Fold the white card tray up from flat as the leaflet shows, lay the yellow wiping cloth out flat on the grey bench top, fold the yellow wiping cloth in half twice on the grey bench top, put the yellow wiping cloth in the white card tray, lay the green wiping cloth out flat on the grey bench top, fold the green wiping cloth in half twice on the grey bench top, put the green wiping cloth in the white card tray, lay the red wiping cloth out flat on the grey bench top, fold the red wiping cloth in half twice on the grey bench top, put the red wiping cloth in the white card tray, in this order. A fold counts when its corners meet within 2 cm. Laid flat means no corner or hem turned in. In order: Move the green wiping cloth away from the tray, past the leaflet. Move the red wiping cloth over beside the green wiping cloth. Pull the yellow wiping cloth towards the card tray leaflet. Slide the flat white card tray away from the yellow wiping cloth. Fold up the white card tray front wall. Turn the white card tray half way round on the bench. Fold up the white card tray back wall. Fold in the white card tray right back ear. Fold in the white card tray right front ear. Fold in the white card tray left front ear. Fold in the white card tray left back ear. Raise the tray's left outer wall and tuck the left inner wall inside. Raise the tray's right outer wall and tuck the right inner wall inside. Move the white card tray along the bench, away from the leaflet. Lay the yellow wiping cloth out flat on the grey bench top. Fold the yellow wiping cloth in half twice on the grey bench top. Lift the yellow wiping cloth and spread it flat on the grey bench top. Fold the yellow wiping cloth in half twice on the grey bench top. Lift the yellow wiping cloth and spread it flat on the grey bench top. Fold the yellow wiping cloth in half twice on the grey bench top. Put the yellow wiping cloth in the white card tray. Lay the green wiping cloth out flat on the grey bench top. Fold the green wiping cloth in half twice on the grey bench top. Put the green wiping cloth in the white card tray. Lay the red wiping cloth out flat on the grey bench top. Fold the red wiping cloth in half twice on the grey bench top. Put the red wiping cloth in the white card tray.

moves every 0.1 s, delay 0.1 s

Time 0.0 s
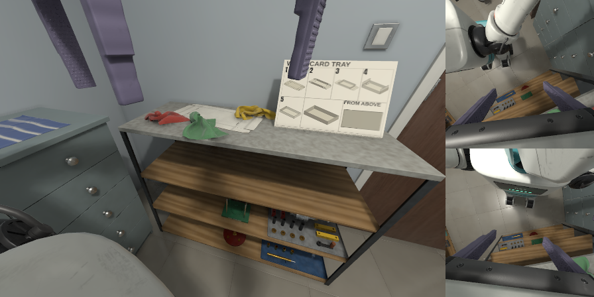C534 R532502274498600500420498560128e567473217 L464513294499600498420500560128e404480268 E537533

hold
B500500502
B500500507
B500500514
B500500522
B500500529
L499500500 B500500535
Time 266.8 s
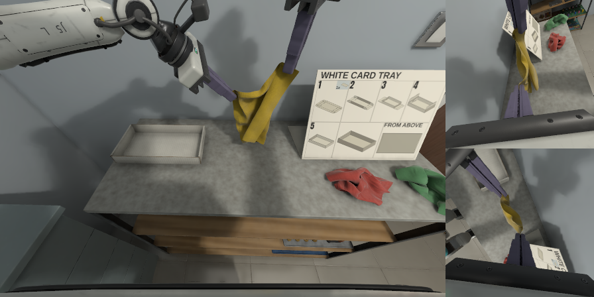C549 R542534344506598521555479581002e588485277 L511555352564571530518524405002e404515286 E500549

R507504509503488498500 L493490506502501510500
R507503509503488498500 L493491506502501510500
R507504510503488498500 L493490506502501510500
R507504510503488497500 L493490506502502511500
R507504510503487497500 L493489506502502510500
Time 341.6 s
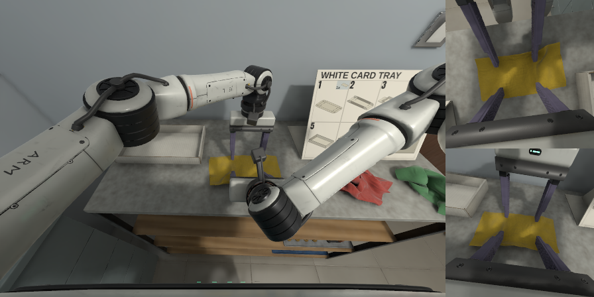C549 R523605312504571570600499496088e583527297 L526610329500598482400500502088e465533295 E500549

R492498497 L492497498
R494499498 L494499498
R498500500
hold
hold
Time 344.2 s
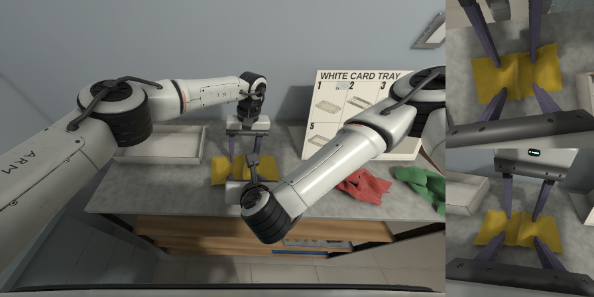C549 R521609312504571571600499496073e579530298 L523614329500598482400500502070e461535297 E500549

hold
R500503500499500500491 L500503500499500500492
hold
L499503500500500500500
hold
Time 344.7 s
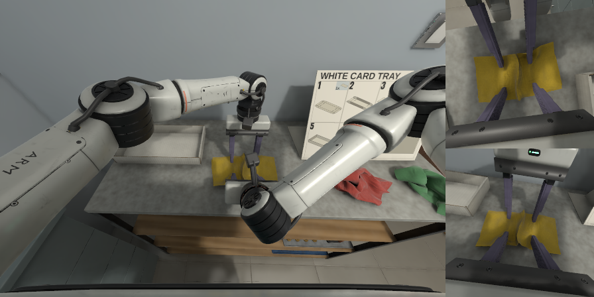C549 R521609312504571571600499496062e579530298 L523614329500598482400500502070e462535297 E500549

hold
L500503500
R500503500499499500492 L500503500499500500491
hold
hold
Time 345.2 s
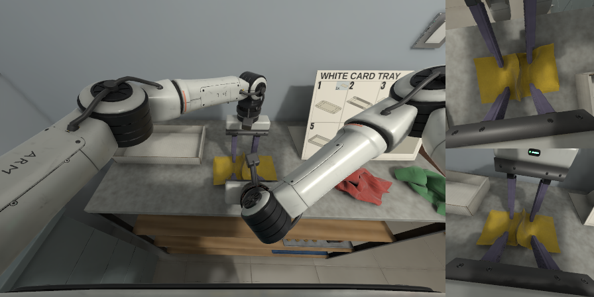C549 R521609312503571571600499496062e579530298 L523614329500598482400500502054e461535297 E500549

hold
R501503500499500500504
hold
L500503499500500500505
R501503500500500499492 L500503499500500500492
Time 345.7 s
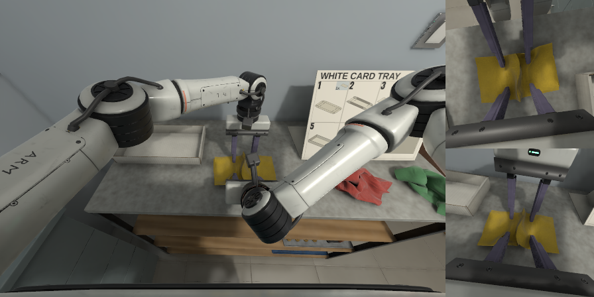C549 R521609312503571571600499496054e580530298 L523614329500598482400500502054e462535297 E500549

hold
R500503500499500500490
L500503500
hold
R501503500499500500503
R501503500499500500493 L500503500500500500492
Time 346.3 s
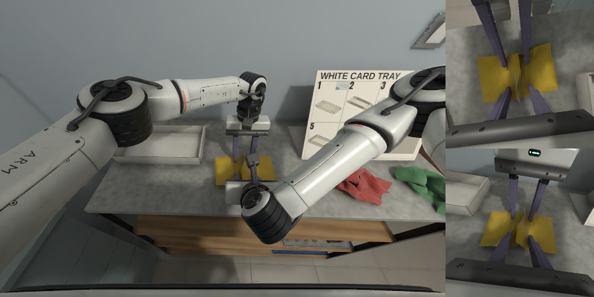C549 R521609312503570571600499496045e579530298 L523614329500598482400500502046e461535297 E500549

hold
hold
R501503501
hold
hold
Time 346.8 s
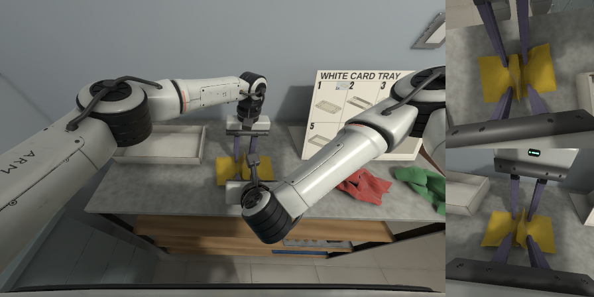C549 R521609312503571571600499496039e580530298 L523614329500598483400500502039e461535297 E500549

R500503500499500500490 L500503500499500500491
R500503500499500500490
R500503500499500500503
L500503500
R500503500499500500494 L500503500500500500492
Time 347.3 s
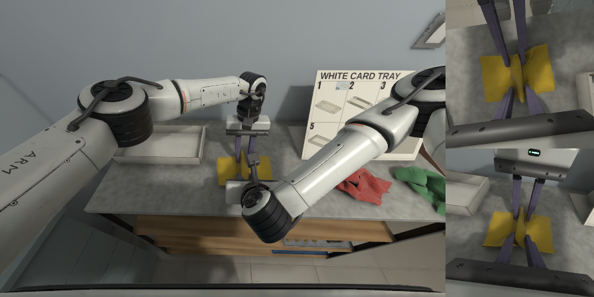C549 R521609312503571571600499496029e580530298 L523614329500598482400501502030e461535297 E500549

hold
hold
hold
hold
hold
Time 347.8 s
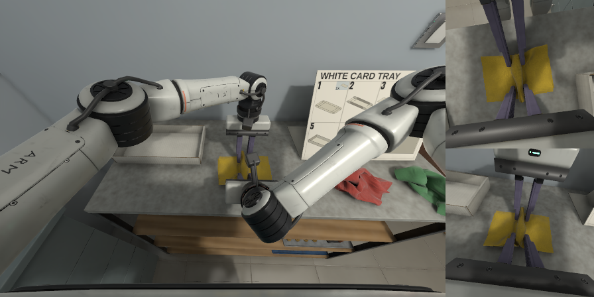C549 R521609312503571571600499496024e580530298 L524614329500598483400501502022e461535297 E500549

L499503500499500500505
hold
hold
R500503500500500499503
hold
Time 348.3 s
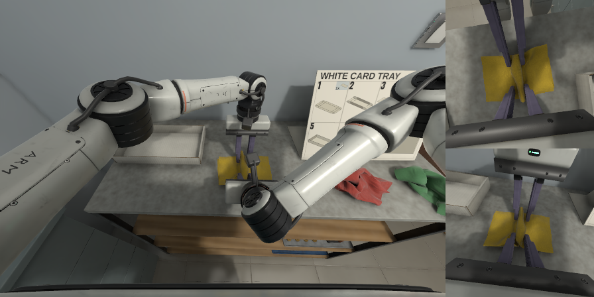C549 R521609312503571571600499496024e580530298 L523613329500598482400501502027e461535297 E500549

R501503500499500500500 L500503500500500501496
R501503500
R500503500499500500497
hold
hold
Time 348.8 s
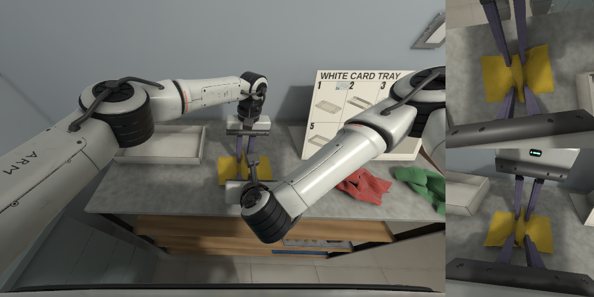C549 R521609312504570571600499496026e579530298 L524614329500598482400500502023e462535296 E500549

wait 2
L499503500499500500504
hold
L499503500500500500500
hold
L499503500500500500497
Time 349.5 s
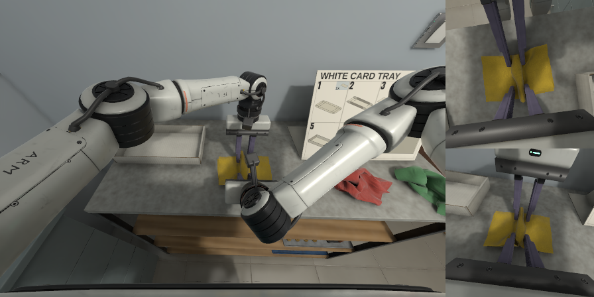C549 R521609312504570571600499496024e579530298 L524614329500598482400501502027e462535297 E500549

hold
L500503500499500500497
hold
hold
hold
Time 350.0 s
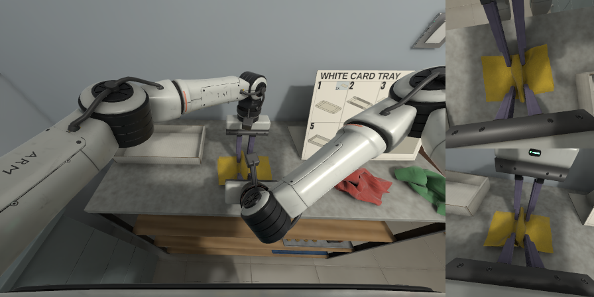C549 R521609312504570571600499496024e579530298 L524613329500598482400501503024e462535297 E500549

R500501500499500500492 L499501500500500500492
R500499500499500500490 L499499500500500500490
R500498500500500500490 L500498500500500500490
R500497500500500500500 L500497500
R500498500500500500492 L500498500500500500490
hold
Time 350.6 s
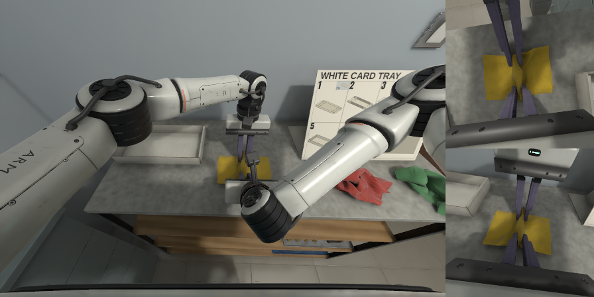C549 R521608312504571570600499496014e580529297 L523613329500598482400501503014e461534296 E500549

R500500500500500500495 L500500500500500500496
hold
R500500501500500500504
hold
hold
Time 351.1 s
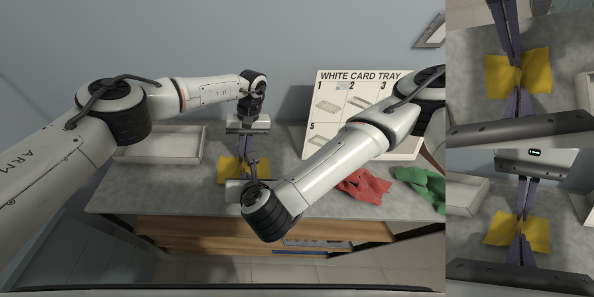C549 R521608312504571570600499496004e580529297 L523612329500598482400501503007e461534296 E500549

R500500500500500500495
R500499500 L500500499
hold
L500500500
R500500499
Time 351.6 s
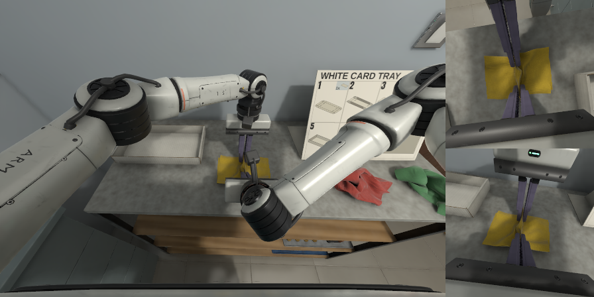C549 R521607312504571570600499496003e580529297 L523612328500598482400501503006e461534297 E500549

L500500500
hold
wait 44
R500498500 L500499500
R500497500 L500498500
L500498500
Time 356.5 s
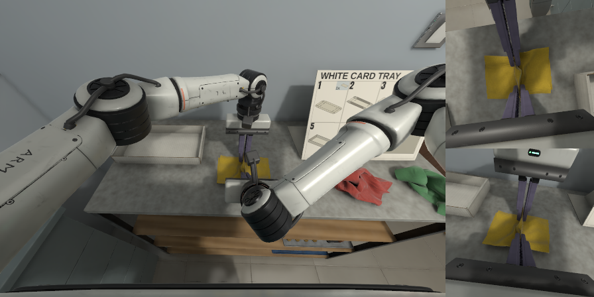C549 R521607312504571570600499496003e580529297 L523612328500598482400501503006e461534296 E500549

hold
hold
R500492500 L501492501
R501484501 L502484502
R502481502 L502481502
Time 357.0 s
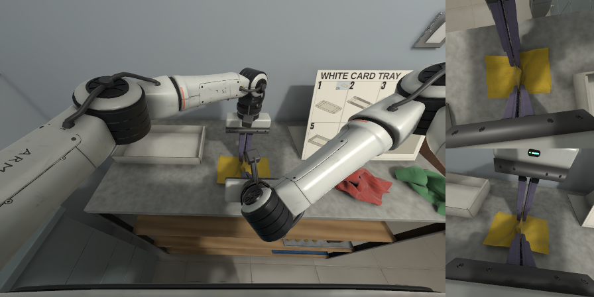C549 R521605312504571571600499496003e580528297 L523610328500598482400501503005e461533296 E500549

R501482502 L502482502500500500495
R501483503e504485496 L501482503
R501483503 L501482503
R501482502 L501482502
R501482502 L502481502
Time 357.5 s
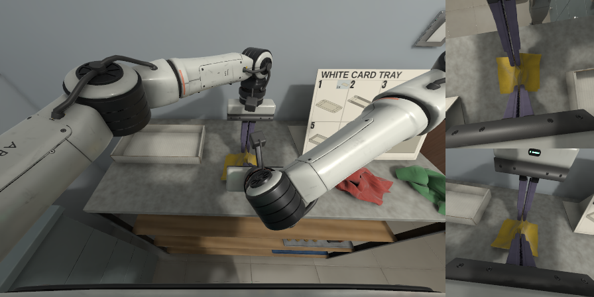C549 R521596313504571571600499496003e584520295 L524600330500598482400501503004e463528296 E500549

R501482502 L501482501
R502482502 L501483502
R502482502 L501483502
R501483503 L501484501
R501490502 L501489501
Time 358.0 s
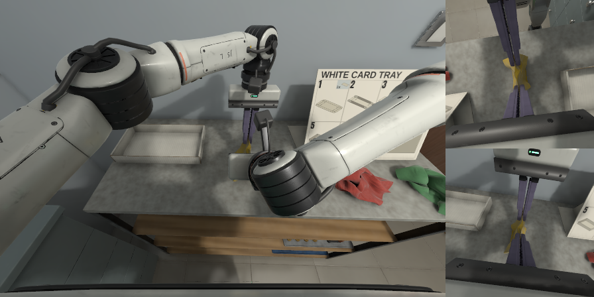C549 R522585314504571570600499496003e588514293 L525590331500598482400501503004e465523295 E500549

R500496501
hold
L499501500
hold
hold
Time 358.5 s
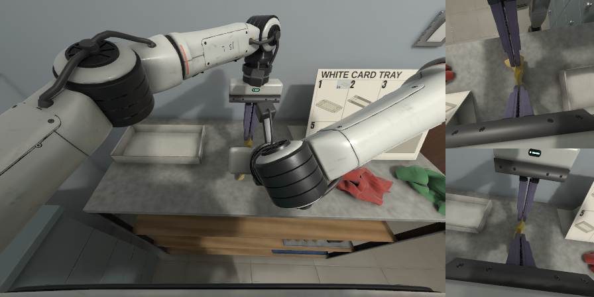C549 R522582315504571570600499496003e589512292 L525587331500598482400501503004e466522294 E500549

hold
hold
hold
hold
hold
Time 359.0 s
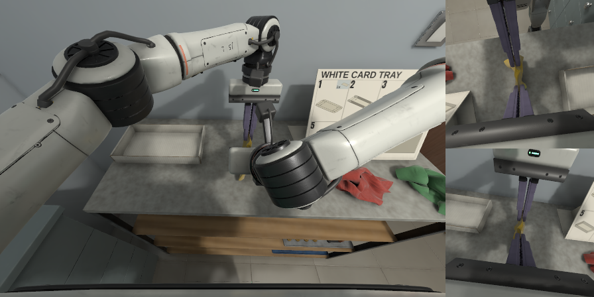C549 R522582315504571570600499496003e589513292 L525587331500598482400501503004e466522294 E500549

hold
hold
hold
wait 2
R500499503500494500500e511496495 L497499503500494500500
R501498506500489500500 L494498507500489500500
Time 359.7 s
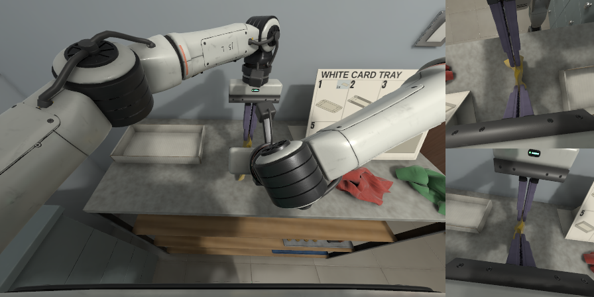C549 R522582315503571570600499497003e589513292 L525587331500598482400501502004e466522294 E500549

R502498507500487500500 L492499508500487500500
R502499507500487500500 L492499507500487500500
R501498508500487501500 L492498507500487500500
R500498508500487501500 L493498507500487500500
R500499508500487500500 L493498507500487500500
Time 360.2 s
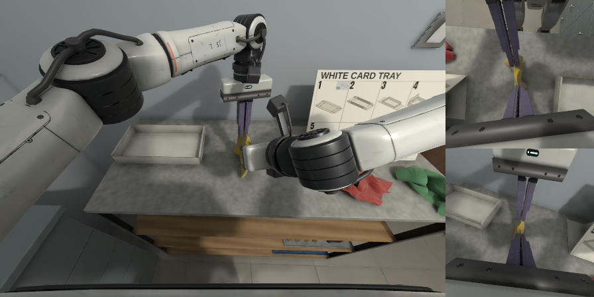C549 R523582320486571569598499521003e603513285 L521587336505598483403501477004e462522295 E500549

R500500508500487500500 L493499506500487500500
R499499508500487501500 L492499505500487500500
R499499508500487501500 L492500505500487500500
R499500508500487500500e513499486 L493500504500487499500
R499500508501488499500 L494500504501488499500
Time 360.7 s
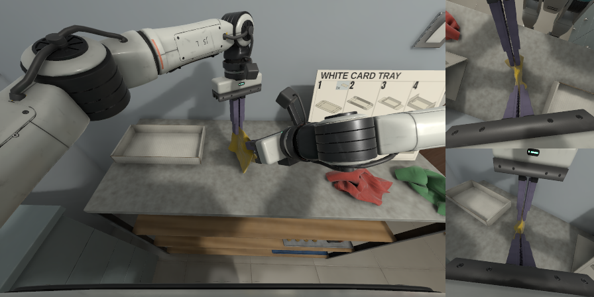C549 R523582324469571564590499544003e615516276 L518586340509598485411501454004e456521297 E500549

R498499507501488499500 L494500504501488499500
R498500507501488499500 L493500504501488499500e485495501
R499501508501488499500 L493500504501488498500
R499500508501488498500 L493499504501488498500
R499500508501488498500 L493500503501488499500
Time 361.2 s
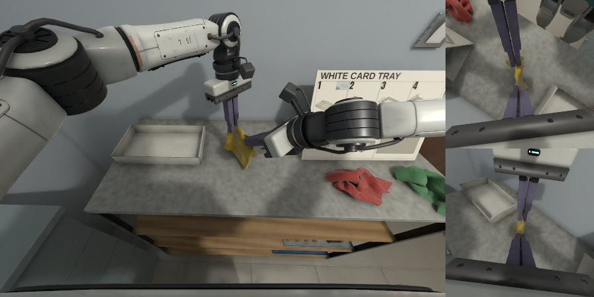C549 R523582329457571556577497563003e619515271 L514586343515598489424504435004e447520297 E500549

R499500508501487499500 L493500503501487499500
R499500508501487499500 L493500503501487499500
R499499508501488499500 L494500503501488499500
R499500508501488499500 L494500502501488499500
R500500508502488499500 L494499502501488499500
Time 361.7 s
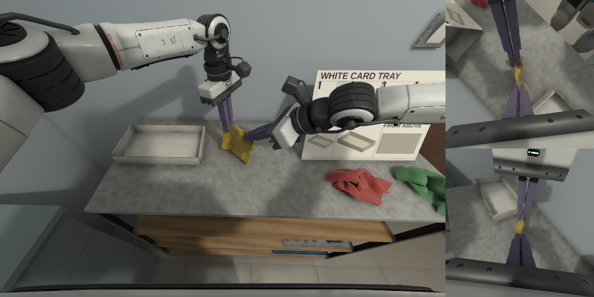C549 R522582334447571546561494579003e620513270 L511586346518598495441507420004e440518297 E500549

R500500508502487499500 L495499502501487499500
R499500508502486499500 L495500501501487499500
R498500507502486499500 L495501501502487499500
R497500507502486499500 L494501501502486500500
R497501507502486499500 L495500500502486500500e492491496
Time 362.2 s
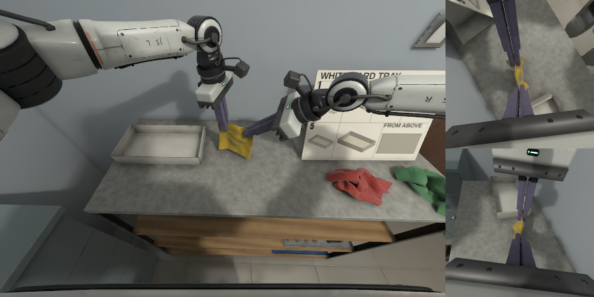C549 R522582338438570534539491591003e620517272 L507586347520598503463510408004e433517296 E500549

R497501507502486500500 L496500499501486499500
R497500507502486500500 L496500498501486499500
R497500508503486499500e491509511 L495500499502486500500
R497501508503486499500 L495501498502486500500
R498502506502487500500 L497500498502488499500
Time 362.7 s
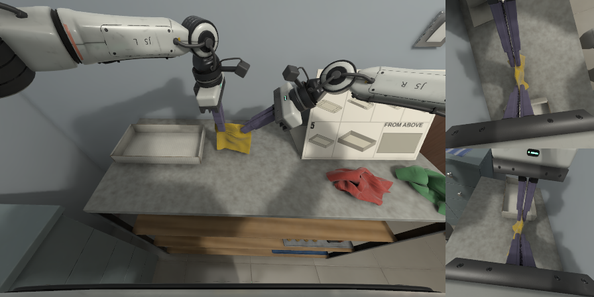C549 R520581343431570519514487598003e616524277 L504586348519598511488514402004e429512295 E500549

R499501504501492500500 L498500498501492499500
hold
R500500500
hold
hold
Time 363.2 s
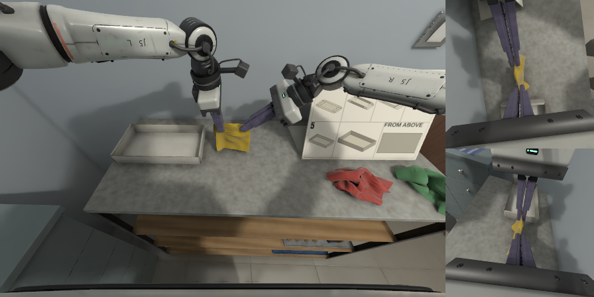C549 R519581345430570514504485599003e613527280 L503586347519597514498515401004e427510294 E500549

hold
R500500500500499500500
hold
hold
hold
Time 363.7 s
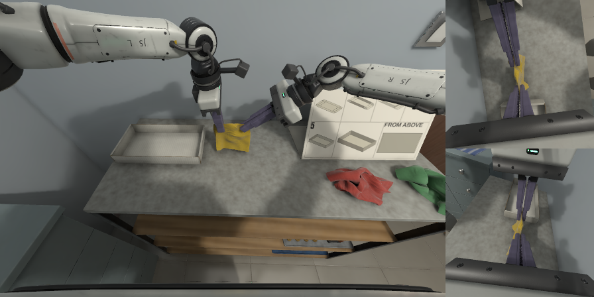C549 R519581345430570513504485599003e613527280 L503586347519597514498515401004e427510294 E500549

hold
hold
hold
R500506497 L500506498
R500512495501500500500 L499512495501500500500
R500513493 L499514493
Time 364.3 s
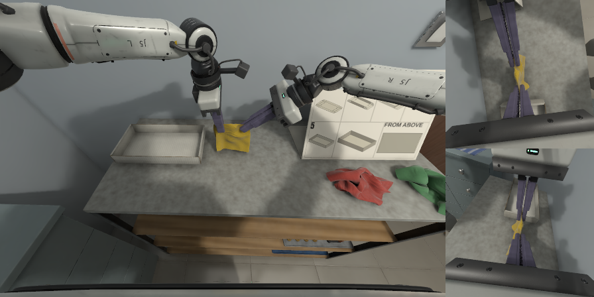C549 R519582344430570513504485599003e613528280 L503586347519597514498515401004e426511294 E500549

R500510492501500500500 L500511492501500500500
R500508490502500500500 L499508491502500500500
R500506488502500500500 L498506489502500500500
R500504487502500500500 L499505487502500500500
R500504486502500500500 L499504485502500500500
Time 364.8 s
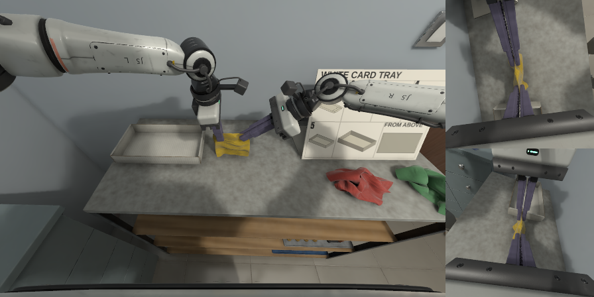C549 R519588339430569515504482598003e617529277 L503592342519597517498518402004e423511293 E500549

R500505485502500500500e506495493 L499504485502500500500
R499505485502500500500 L500505485502500500500
R499506485503499499500 L500507486502499500500
R500508486503499499500 L500508486503499500500
R500510486503500500500 L501510486503500500500e500495498
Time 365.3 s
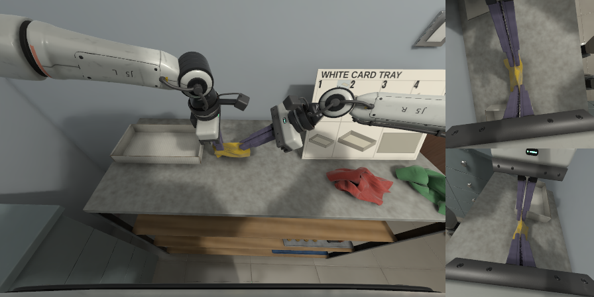C549 R519590331430569519504478597003e620527273 L503595334518596522498522403004e421509292 E500549

R500512485503500500500 L500511486503500500500
R500512485503500500500 L500511486503500500500
R500512486503500500500 L500512486503500500500
R500512486502500500500 L500512486502500500500
R500512486502500500500 L499512486502500500500
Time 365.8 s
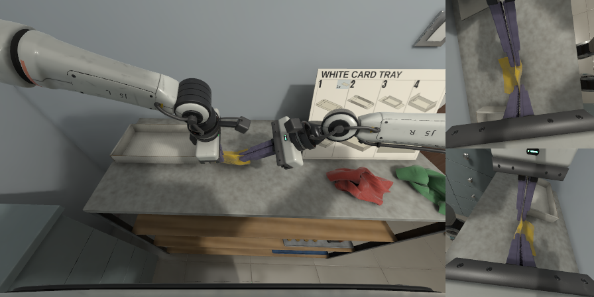C549 R519596323430568523504472596003e623528270 L503600327518594528498529404004e421508291 E500549

R500513486503500500500 L499512486503500500500
R500512486503500500500 L499512485503500500500
R500512485503500499500 L499512485503500500500
R500511486503499499500 L499511486503500500500
R500507491 L499507492
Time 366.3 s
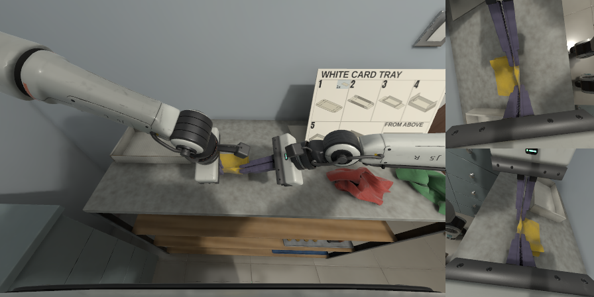C549 R519602317430566526504467594003e625529268 L503606320519593532498533406004e422509292 E500549

R500503496500500500500 L500503497
hold
hold
R500500496498500500514 L499499496498500500514
R500499492495500500531e500494500 L499499492495500500530
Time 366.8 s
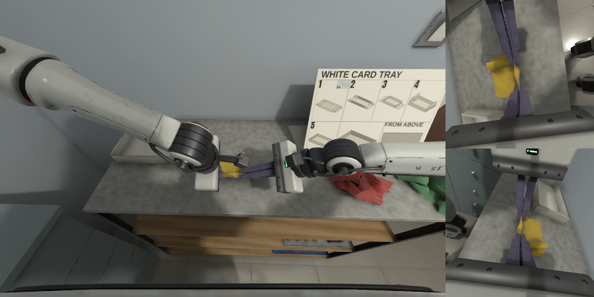C549 R519605313430566527504466594003e626530267 L502608317519592534498535406004e422510293 E500549

R500498491494500500500 L500498491494500500500
R499497492494500500538 L501498492494500500540
R499496493494500500500 L501497493494500500540e500496499
R500495494494500500500 L500495494493500500540
R500493494492500501500 L500492494492500500540
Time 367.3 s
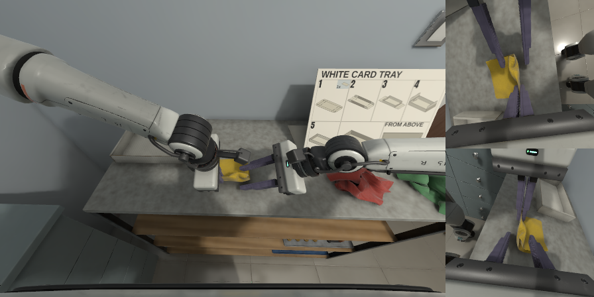C549 R519604309430569520504475597050e626528267 L502608312519595524498525403004e421509292 E500549

R501490494490500501500 L500490495491500501540
R500486495490500500500 L500487496490500501530
R499485495490500500500 L501485497490500500500
R499490497 L500490498494500500500
R500497499498499500500 L500497499498500500500
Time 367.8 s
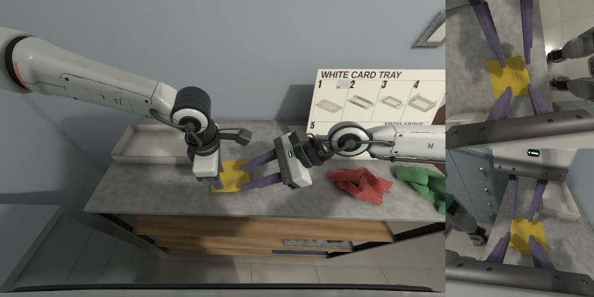C549 R519598306430571509504492600050e626527266 L503602310518598508498508400044e419509291 E500549

hold
hold
hold
hold
R499504494499500500500 L499504494498500500500
R499509488497500500494 L498509489497500500494
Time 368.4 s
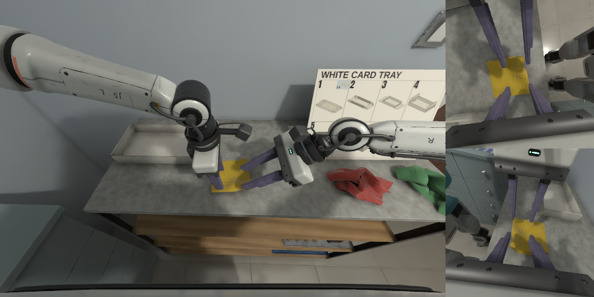C549 R519597306430571507504494600050e626527266 L503602309518598506498506400050e419509291 E500549

R499511488496500500500 L498511488497500500500
R499511492497501500500 L500511491497500500500
R499510496498501500504 L500510496498500500504
R500510499e498501503 L500510499
R500510501 L499510500
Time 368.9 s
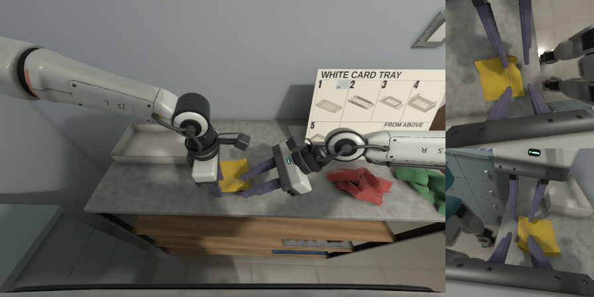C549 R518602302430571504504499600044e625529267 L502607305518598501498501400044e419512292 E500549

R500510501 L499510500
R500510500 L500510500
R501509500 L500509500
R501506500 L500506500
hold
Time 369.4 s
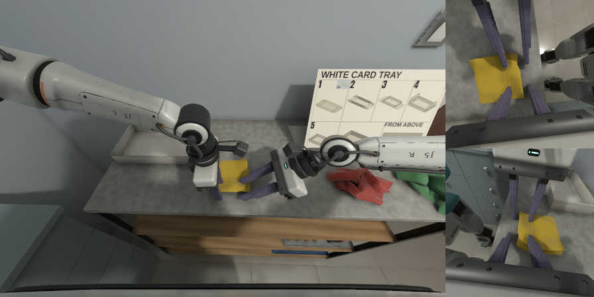C549 R518608302430571503504499600044e624531268 L502612305518598501498501400044e419515293 E500549

hold
R500502501499500500493 L500502500499500500494
hold
hold
R501502500500500500504 L500502500500500500504
